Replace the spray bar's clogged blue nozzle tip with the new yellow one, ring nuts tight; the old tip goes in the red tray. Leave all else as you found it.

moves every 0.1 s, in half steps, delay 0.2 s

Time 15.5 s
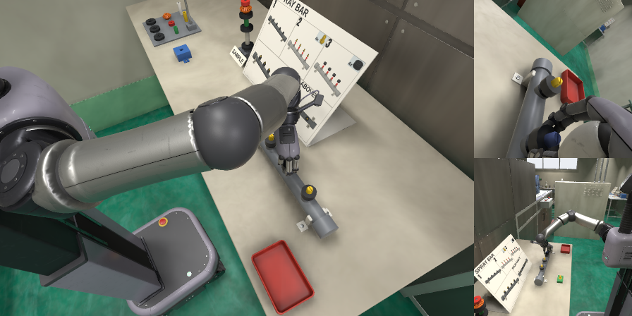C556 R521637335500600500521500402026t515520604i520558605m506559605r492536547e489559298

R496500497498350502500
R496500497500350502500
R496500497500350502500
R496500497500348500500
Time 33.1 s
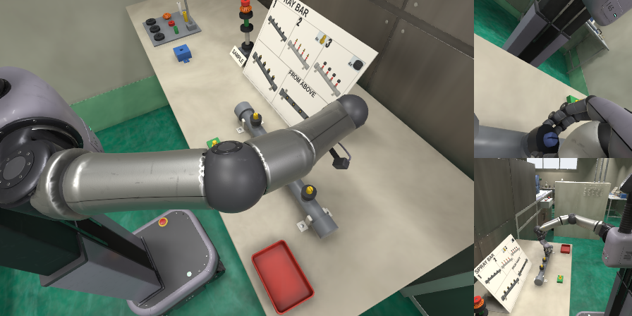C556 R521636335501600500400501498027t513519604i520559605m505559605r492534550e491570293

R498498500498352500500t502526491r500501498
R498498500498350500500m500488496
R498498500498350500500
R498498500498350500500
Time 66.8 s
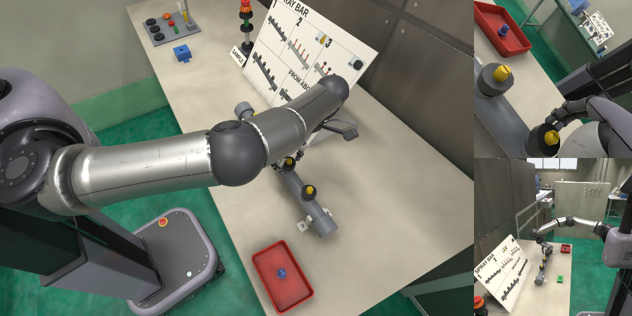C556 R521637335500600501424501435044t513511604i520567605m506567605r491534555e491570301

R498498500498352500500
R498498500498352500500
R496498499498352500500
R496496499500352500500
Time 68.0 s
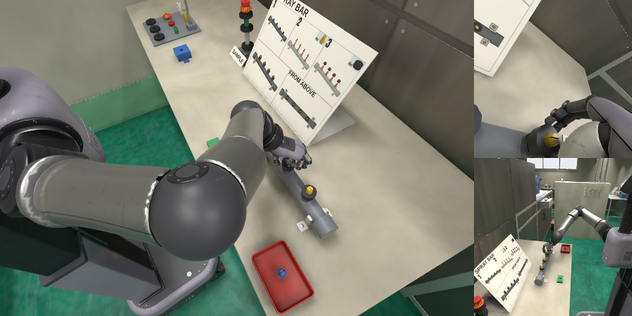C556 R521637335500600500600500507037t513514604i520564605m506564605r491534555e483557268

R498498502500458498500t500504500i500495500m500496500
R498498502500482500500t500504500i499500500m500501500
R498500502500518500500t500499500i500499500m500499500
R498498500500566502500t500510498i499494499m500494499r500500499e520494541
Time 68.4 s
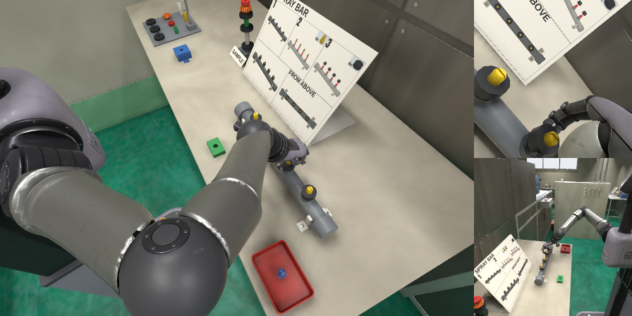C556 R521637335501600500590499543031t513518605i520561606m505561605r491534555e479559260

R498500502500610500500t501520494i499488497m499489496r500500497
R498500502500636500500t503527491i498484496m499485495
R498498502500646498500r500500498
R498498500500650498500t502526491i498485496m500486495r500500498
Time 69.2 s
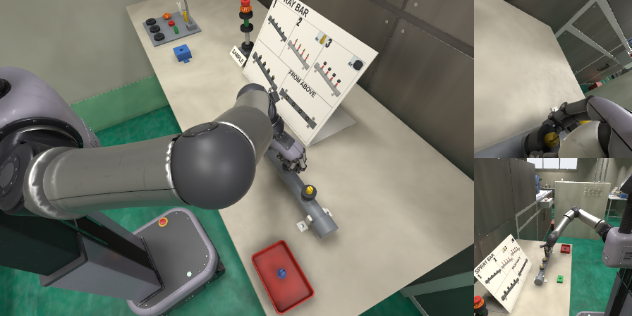C556 R521637335500600501565500424027t513519604i521559605m506559605r491534550e488557289

R496498501500648500500
R496498501500648500500
R496498501500648498500r500501498
R496498501500648498500
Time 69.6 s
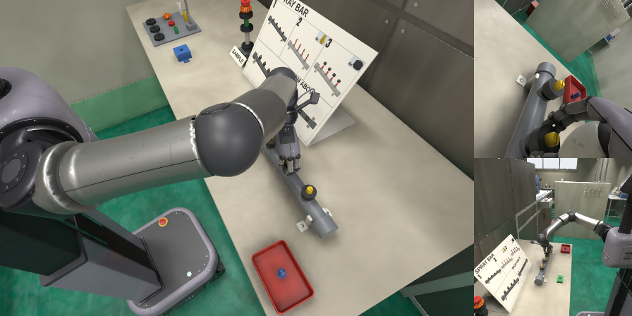C556 R521637335500600500487500401027t513520604i521559605m506559605r491535549e490564299

R496498501500648500500
R496498501500648500500
R496498501500648500500
R496498501500650500500
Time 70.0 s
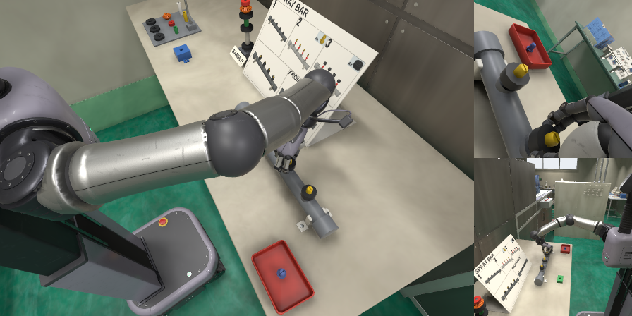C556 R521637335500600500418500443027t513520604i521559605m506559605r491536547e491570301

R496498501500650500500
R496496501502650500500
R498496502502650500500
R498496502502650500500
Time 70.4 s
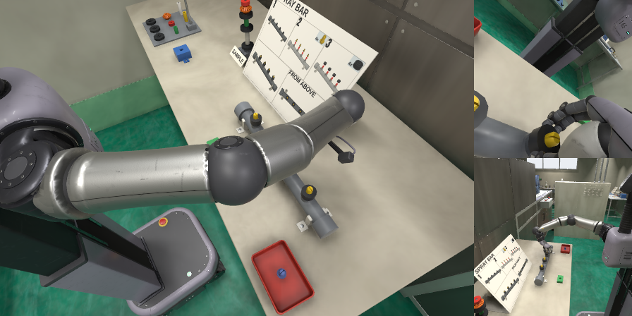C556 R521637335501600500403501522027t513520604i521558605m506559605r491536547e491571288

R498496502502650500500
R498496502502650500500
R498496502502626500500t501514496i499494498m500493498
R498496502504582501500t500499500i500499500m500499500
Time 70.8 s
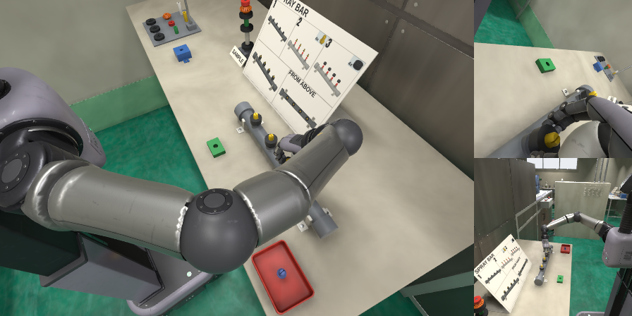C556 R521637335501600499452501587026t513520604i521558605m506559605r491536547e485568267

R498496502502540500500t500498500i500501500m500501500
Rt501498500i500503500m500502500
Rt501498500i500504500m500503500
Rt501492500i500508500m500507500r500499502
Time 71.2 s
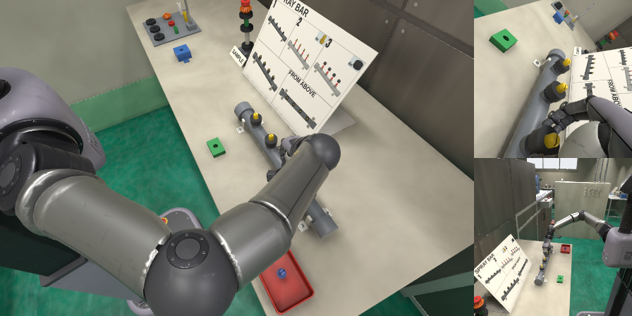C556 R520637335500600500486500599032t512517604i521560605m506561605r491536547e481567260

R498500500500500500500t500493500i499506500m500506500r500499504
Rt500496500m500503500r500498505
R498500502500492500500r500499505
R500498502500454500500r500500504
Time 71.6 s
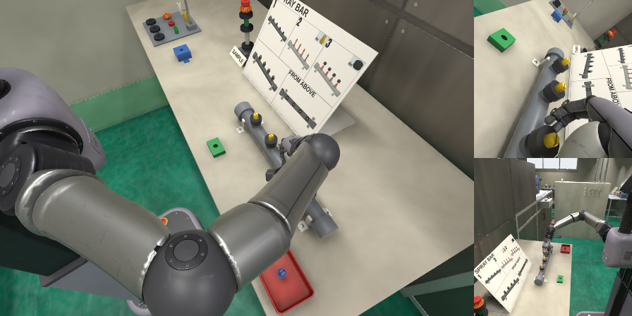C556 R520637335500600500486500599045t512510604i520567605m506568605r491534551e481567260

R500498502498410500500t500501500r500500503
R500498502500374500500
R497498504500358500500
R497498506502352502500
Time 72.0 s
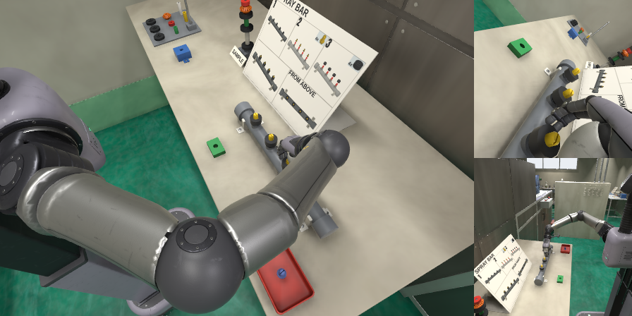C556 R521637334501600499450501587044t513511604i520568605m506567605r492534555e485568268

R495498503500352502500
R495498503500352502500
R496498501498352500500
R498498502498350500500
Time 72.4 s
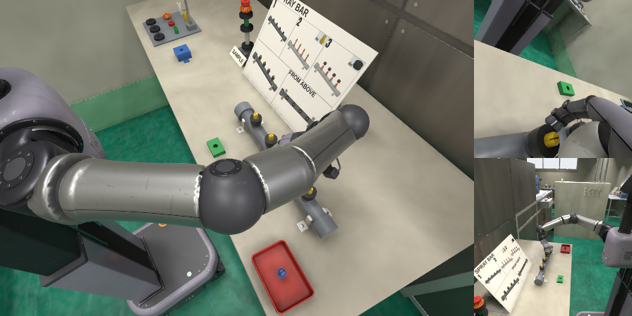C556 R521637335501600500403501522044t513511604i520568605m506567605r492534555e491571288

R498498500498350500500
R500496500498350500500
R498496500498352500500
R498496500498352500500
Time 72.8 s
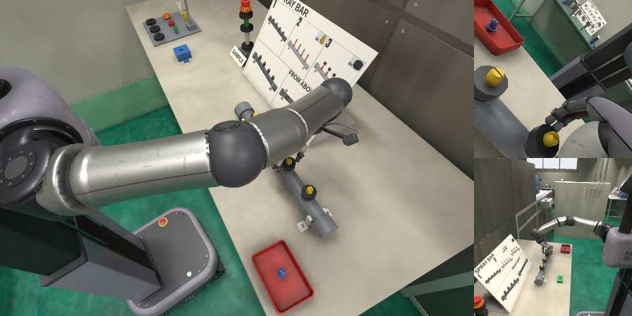C556 R521637335500600501418501443044t513511604i520568605m506567605r492534555e491570300

R498496500498352500500
R498498500498352500500
R498498502498352500500
R498498502498352500500
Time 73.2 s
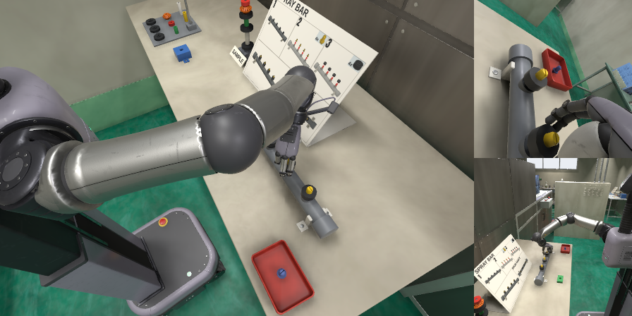C556 R521637335500600500487500401044t513511604i520568605m506567605r492534555e490563299

R496498501500352500500
R496496501500352500500e486474407
R496496501500352500500
R496498501500352500500
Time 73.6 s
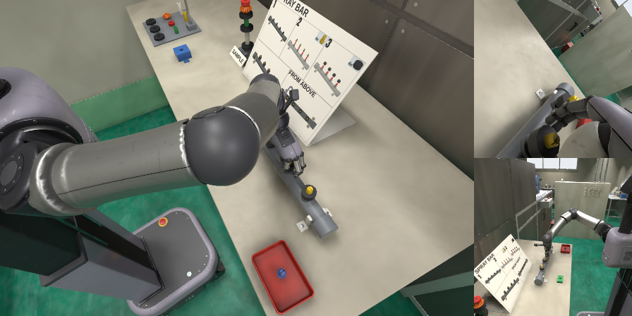C556 R521637335500600500565500424044t513511604i520568605m506567605r492534555e488557289

R496498501500352500500t500504500i500496500m500495500
R496498501500352500500t500505500i500495500
R496498501500358498500t500505500i500495500m500495500e457530382
R496500501500396498500t500504500i500495500m500495500
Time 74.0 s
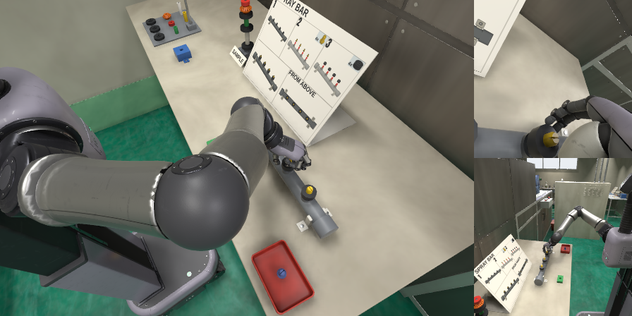C556 R521637335499600500600501497038t513514604i520565605m506564605r492534555e484557270

R498500500500438498500t500504500i500495500m500495500
R500500502500472498500t500504500i500501500m500499500
R498500502500496500500t500499500i499500500m500499499
R498500502500542500500t500510498i499495499m500494498r500500499
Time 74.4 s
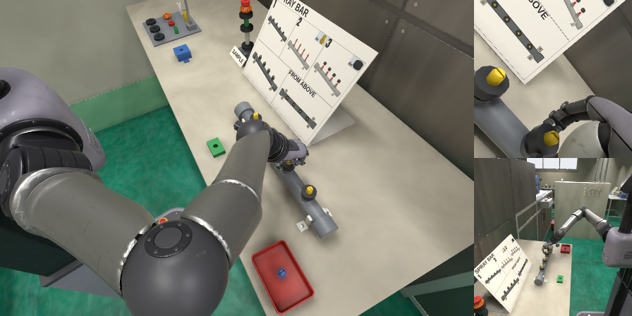C556 R521637335500600500591500542031t513517604i520561605m506560606r492534555e480560260

R500500500500590500500t501520495i499489498m499488496r500500498
R500500502500626500500t503527491i499485496m499485494r500500497
R500500502500642498500t502522493i498488497m499487495e541484617
R498500500500648498500t502519495i498491498m500489497r500500498
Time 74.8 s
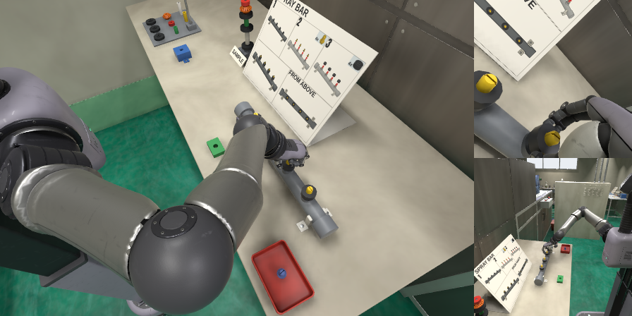C556 R521637335499600500600501507027t513520604i520559605m505559605r492534553e483558268

R498500500500650498500t502522493i498490498m500489496r500500498
R498498500498650498500t502525492m500488496r500500498
R498500502498650500500t502527490i499489497m499487495r500500498
R498500502498648500500r500501498
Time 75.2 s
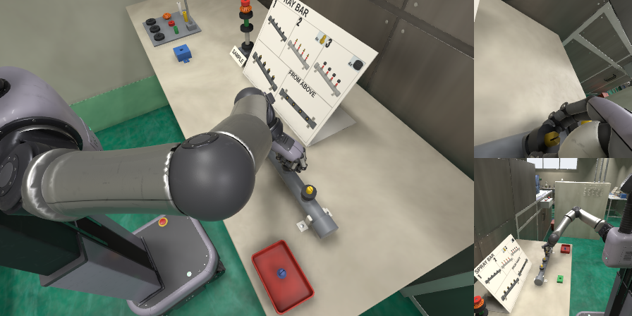C556 R521637335500600501572500431027t513519604i520559605m505559605r492534551e488557286

R496498499500648500500t503526491r500501498
R496498499500648498500
R496498499500648498500
R496498501500648500500r500501499
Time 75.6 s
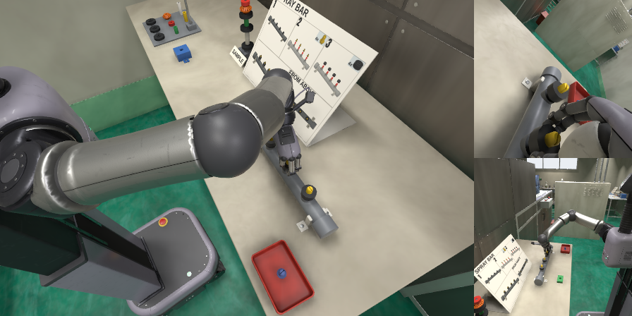C556 R521637335500600500497500400027t512519604i520558605m505559605r492535548e490563299

R496498501500648500500
R496498501500648500500
R496498501500648500500
R496498501500650500500
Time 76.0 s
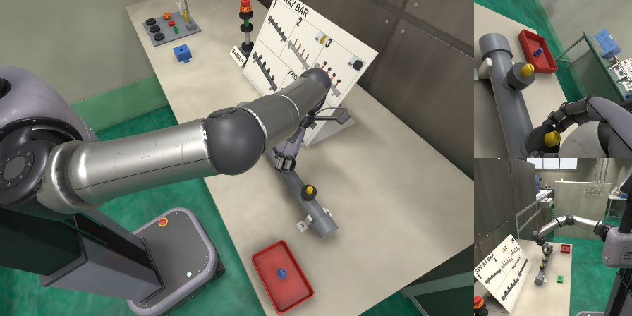C556 R521637335501600500424500435027t513519604i520559605m505559605r491536547e491569301

R496498499502650500500
R498498500502650500500
R498498500500648500500
R498498502500650500500
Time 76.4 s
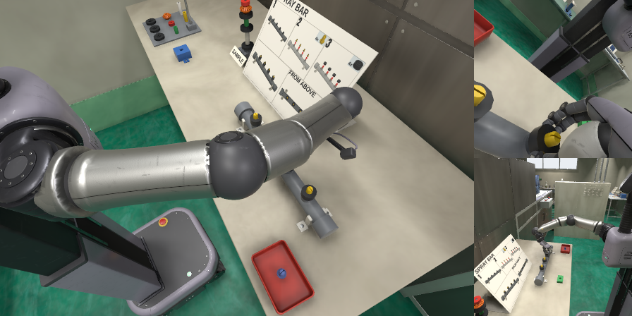C556 R521637335501600500401501513027t513519604i520558605m504559605r491536547e491571290

R498498502500650500500t502523493i498490498m501489497r500501499
R498498500502650500500t502525492i498489497m501488496e455494370
R498498500502642500500t501520494i498491498m500490497
R498496502504604501500t501507499i499497499m499496499r500499501
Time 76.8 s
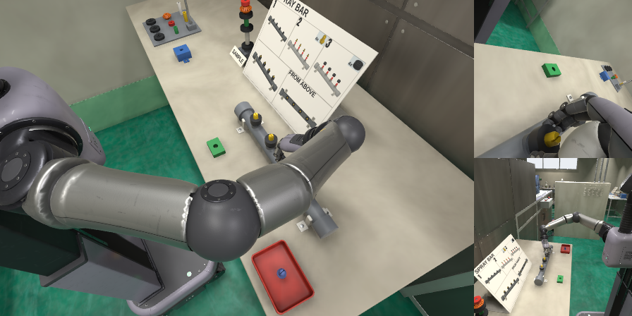C556 R521637335501600499443501582027t513520604i520559605m506559605r491536547e486569270

R498496502504562499500t501499500i500501500m499500500
R498498502502526498500t501498500i500502500m499501500
Rt501497500i500503500m500503500
Rt501496500i500504500m500504500
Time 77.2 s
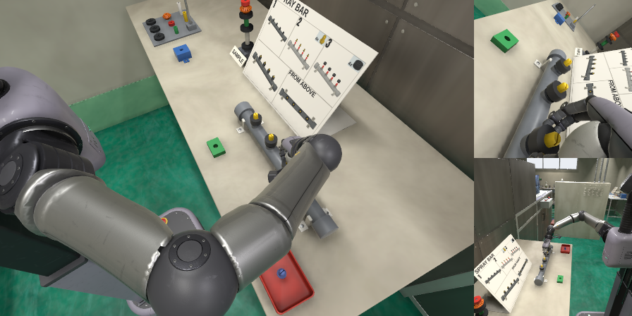C556 R521637335500600500486500599031t512517604i520561605m505561606r491536547e481568260

Rt500493500i500507500m500507500r500499503
Rt500495500i500505500m500505500r500498505
Rm501503500r500498505
R500498502498474500500r500500505
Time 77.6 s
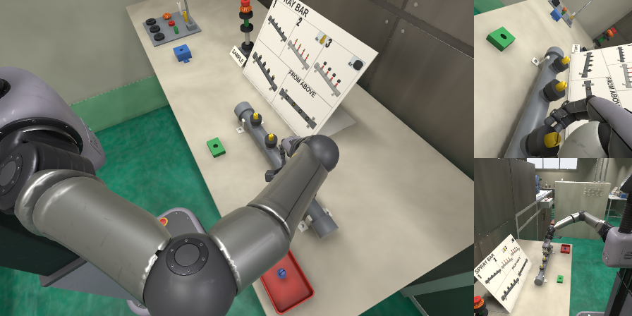C556 R521637335500600500487500599043t513511604i520567605m505567606r492534550e481568259

R500498502498430500500
R498500502498388500500
R497500504500364502500r500500501
R497498504502354502500
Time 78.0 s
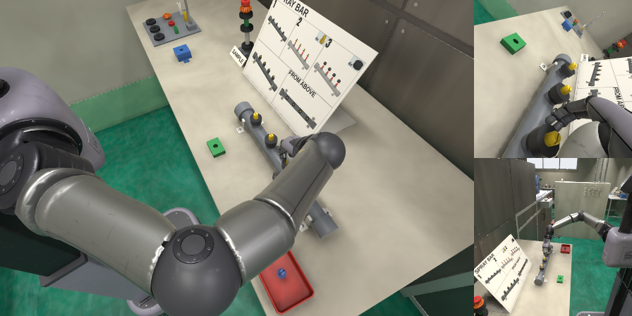C556 R521637334501600499459501591045t513511604i520567605m506568606r492534555e484569265

R497496504502352502500
R495496503500350502500
R495498503498350500500
R496498501498350500500
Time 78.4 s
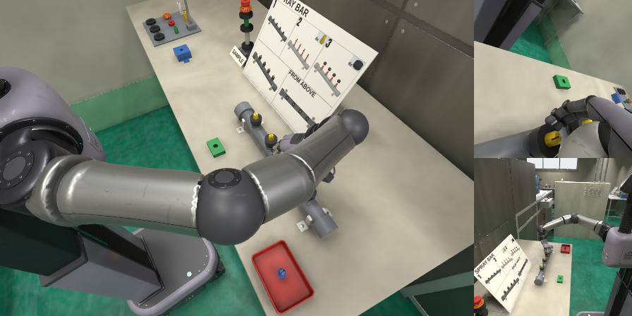C556 R521637335501600501405501532045t513510604i520567605m506568606r492534555e490571285

R498498502498352500500
R498498500498352500500
R500498500498352500500
R500496500496350499500
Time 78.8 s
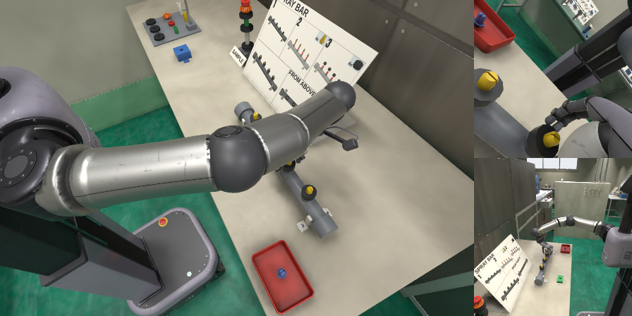C556 R521637335500600501412501452045t513510604i520567605m506568606r492534555e491571299

R500496500498350500500
R498496500498350500500
R498498500498352500500
R496498499498352500500
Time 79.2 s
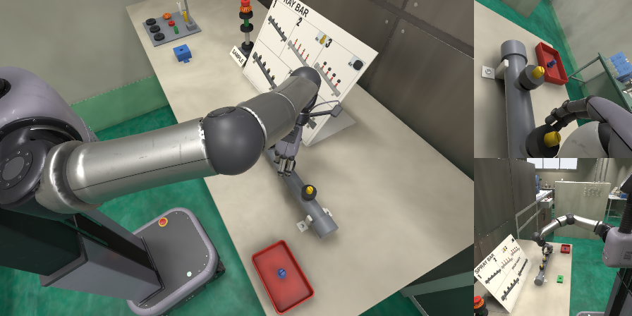C556 R521637335500600500477500403045t513510604i520567605m506568606r492534555e490565300

R496498501500352500500
R496496501500352500500
R496496501500352500500e484482405
R496498501500352500500
